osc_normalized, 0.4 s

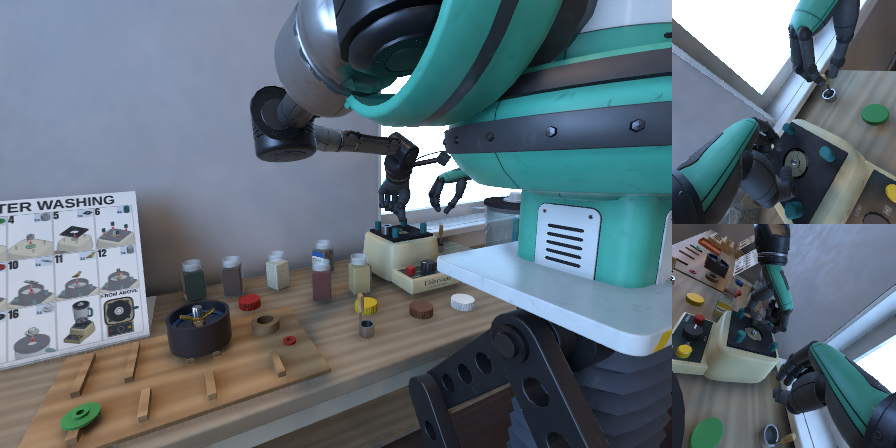R 539 -271 150, 12 24 -96, 42 87 26, 10, tips 15 35 124, 21 59 125, 4 60 125, -12 60 122, -27 62 109. L 521 -113 132, 0 0 -100, -91 42 0, 14, tips 17 -27 106, 17 -67 108, 6 -43 74, -10 -40 66, -21 -39 60. Base. Camera -214 372 343, 90 -36 -24, -38 -92 -3

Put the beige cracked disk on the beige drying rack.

[0.000, 0.000, 0.000, 0.000, 0.000, 0.000, 0.80, 0.000, 0.000, 0.000, 0.000, 0.000, 0.000, 0.000, 0.000, 0.000, 0.000, 0.000, 0.000, 0.000, 0.000, 0.000, 0.000, 0.003, -0.072, 0.000, 0.000, 0.000, 0.72, 0.000, 0.000, 0.000, 0.000, 0.000, 0.000, 0.000, 0.000, 0.000, 0.000, 0.000, 0.000, 0.000, 0.000, 0.000, 0.000, 0.000, 0.000]
